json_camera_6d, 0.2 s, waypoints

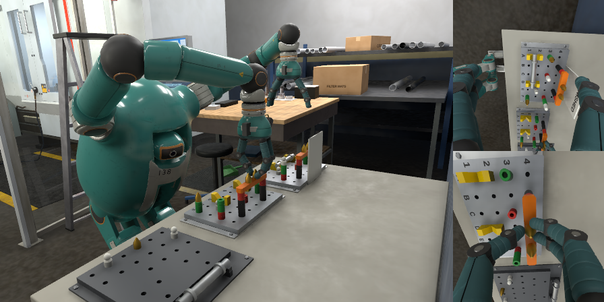R 74 52 843, 4 97 25, 82 11 -56, 8, tips 0 -13 146, 12 9 146, -12 14 147. L 224 -173 1174, 5 96 27, 81 12 -57, 126, tips 0 75 145, 12 -74 147, -12 -74 147. Base. Camera 390, -4 -96 -27
{"right": {"position": [0.074, 0.052, 0.843], "rotation": [0.571, -0.228, 0.789, 0.820, 0.112, -0.561], "gripper": 0.008, "thumb": [0.000, -0.013, 0.146], "index": [0.012, 0.009, 0.146], "middle": [-0.012, 0.014, 0.147]}, "left": {"position": [0.224, -0.173, 1.174], "rotation": [0.578, -0.247, 0.778, 0.815, 0.120, -0.568], "gripper": 0.126, "thumb": [0.000, 0.075, 0.145], "index": [0.012, -0.074, 0.147], "middle": [-0.012, -0.074, 0.147]}, "base": [0.000, 0.000, 0.000]}

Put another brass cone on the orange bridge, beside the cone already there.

{"right": {"position": [0.074, 0.053, 0.843], "rotation": [0.571, -0.228, 0.789, 0.820, 0.112, -0.561], "gripper": 0.014, "thumb": [0.000, -0.017, 0.146], "index": [0.012, 0.014, 0.146], "middle": [-0.012, 0.018, 0.147]}, "left": {"position": [0.224, -0.173, 1.174], "rotation": [0.578, -0.247, 0.778, 0.815, 0.120, -0.567], "gripper": 0.126, "thumb": [0.000, 0.075, 0.145], "index": [0.012, -0.074, 0.147], "middle": [-0.012, -0.074, 0.147]}, "base": [0.000, 0.000, 0.000]}
